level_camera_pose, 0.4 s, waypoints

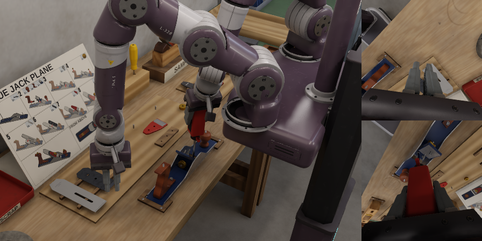R 88 804 1111, -12 94 33, -94 0 -34, 46. L -131 821 832, 0 100 0, -99 0 -16, 13. Base. Camera 1836, 3 59 81, 100 -5 0
R522701528488594533406500466046 L467705458500600500401500484013 B500500500

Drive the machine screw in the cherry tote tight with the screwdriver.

R522699528488594533406500466036
